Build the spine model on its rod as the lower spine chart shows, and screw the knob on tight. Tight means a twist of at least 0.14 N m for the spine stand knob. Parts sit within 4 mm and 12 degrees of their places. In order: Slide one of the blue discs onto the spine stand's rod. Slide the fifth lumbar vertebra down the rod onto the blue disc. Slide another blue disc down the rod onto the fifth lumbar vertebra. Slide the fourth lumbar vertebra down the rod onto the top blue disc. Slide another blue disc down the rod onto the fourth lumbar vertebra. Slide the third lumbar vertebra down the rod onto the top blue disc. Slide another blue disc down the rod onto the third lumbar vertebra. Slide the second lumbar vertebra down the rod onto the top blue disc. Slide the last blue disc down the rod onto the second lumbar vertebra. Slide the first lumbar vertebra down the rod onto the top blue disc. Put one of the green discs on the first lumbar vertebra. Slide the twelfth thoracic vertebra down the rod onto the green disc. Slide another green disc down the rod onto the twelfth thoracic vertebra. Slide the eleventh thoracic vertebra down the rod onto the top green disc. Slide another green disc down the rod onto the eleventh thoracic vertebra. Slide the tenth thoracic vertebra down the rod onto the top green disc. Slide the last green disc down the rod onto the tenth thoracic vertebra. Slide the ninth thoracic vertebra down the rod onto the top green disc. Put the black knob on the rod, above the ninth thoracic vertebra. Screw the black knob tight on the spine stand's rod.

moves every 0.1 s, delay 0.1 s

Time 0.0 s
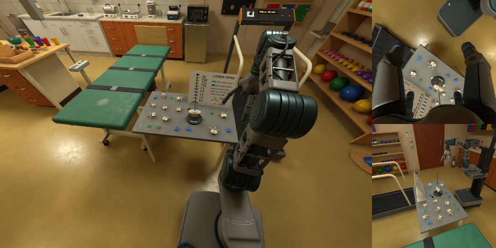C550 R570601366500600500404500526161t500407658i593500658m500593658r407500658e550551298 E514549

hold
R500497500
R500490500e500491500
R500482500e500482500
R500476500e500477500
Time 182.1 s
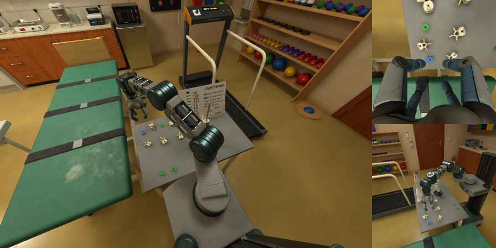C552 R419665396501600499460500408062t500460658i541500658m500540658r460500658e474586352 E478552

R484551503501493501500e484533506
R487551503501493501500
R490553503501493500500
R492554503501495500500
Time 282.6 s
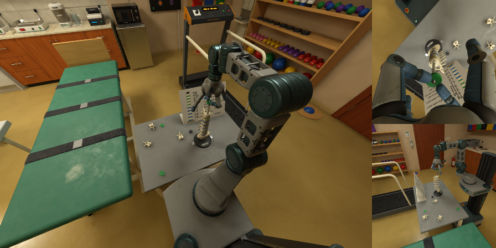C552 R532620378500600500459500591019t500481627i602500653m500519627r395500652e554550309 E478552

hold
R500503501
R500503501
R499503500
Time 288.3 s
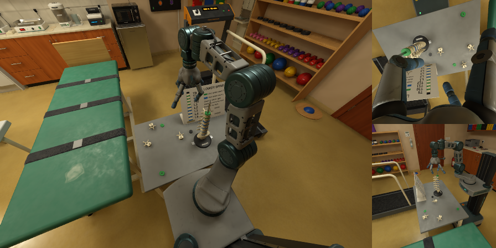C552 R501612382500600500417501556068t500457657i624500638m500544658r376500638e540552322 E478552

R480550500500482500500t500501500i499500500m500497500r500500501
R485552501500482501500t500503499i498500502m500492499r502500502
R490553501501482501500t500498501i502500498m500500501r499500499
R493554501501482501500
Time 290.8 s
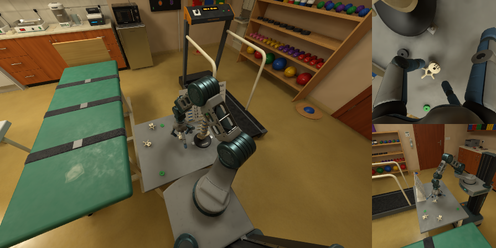C552 R490702383500600500404500473064t500459658i624500638m500541658r376500638e515578350 E478552

R499519500
R500518500500502500500
R500515500
R500510499
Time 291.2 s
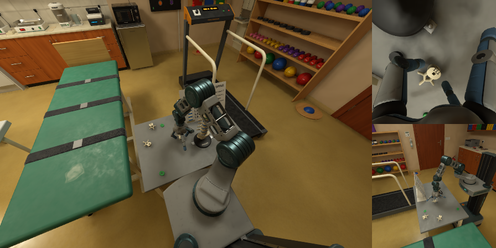C552 R490709383500600500403500476064t500459658i624500638m500541658r376500638e513583353 E478552

R500506500
hold
hold
hold
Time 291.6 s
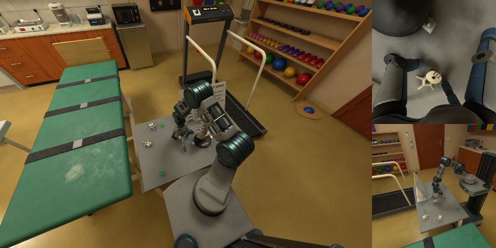C552 R490711383500600500403500476064t500459658i624500638m500541658r376500638e512584354 E478552

R501500499t500506500m500495500
hold
Rt500506500m500495500
Rt500506500m500495500
Rt500506500m500495500
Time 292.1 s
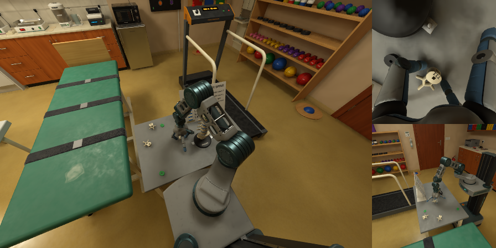C552 R490712383500600500403500476051t500466658i624500638m500535658r376500638e513584354 E478552

Rt500506500m500495500
Rt500506500m500495500
Rt500506500m500495500
Rt500506500m500495500
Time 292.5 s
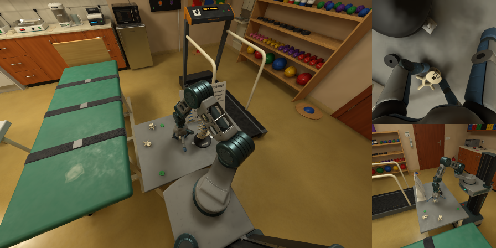C552 R490712383500600500403500476037t500474658i624500638m500530658r376500638e513584354 E478552

Rt500506500m500495500
Rt500503498i499500500m500496498
Rt500507496i497500503m500488495r503500503
Rt500511494i493500506m500482491r506500505
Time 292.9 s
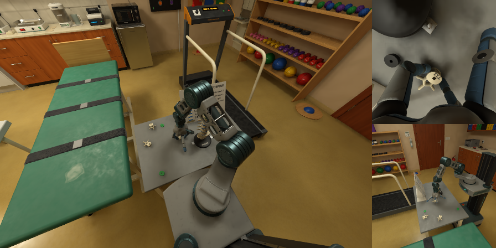C552 R490711382500600500403500476034t500476658i623500639m500528658r376500638e513584354 E478552

Rt500512494m500481491r507500506
Ri493500505r507500505
Ri493500505r507500505
Rt500511495i493500505m500481492r507500505
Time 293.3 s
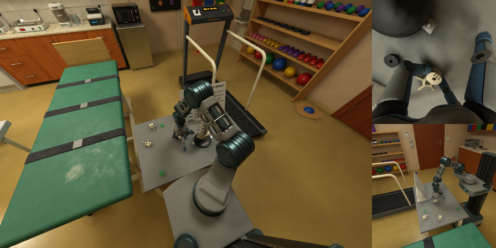C552 R490712383500600500403500476032t500477657i615500645m500527657r385500645e513584354 E478552

Ri493500505r507500505
Ri493500505r507500505
Ri493500504r507500504
Ri493500504r507500504
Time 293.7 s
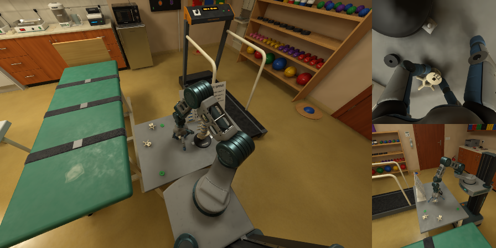C552 R490712383500600500403500476032t500477657i607500651m500527657r393500651e513584354 E478552

Ri493500504r508500504
Ri493500504
Ri494500503r506500503
hold
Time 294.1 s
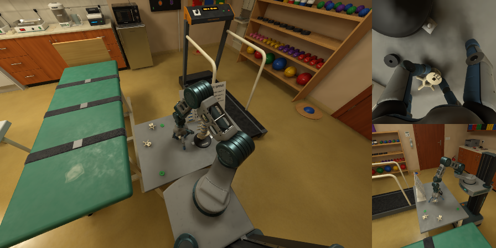C552 R490712383500600500403500476032t500477657i599500655m500527657r400500654e513584354 E478552

hold
R499495500
R499488501
R499479501
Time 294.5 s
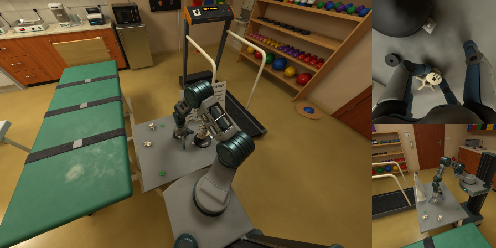C552 R490709383500600500403500476032t500477657i597500656m500527657r402500656e513582353 E478552

R500471500
R500460500
R500452500e517473480
R500448500500499500500
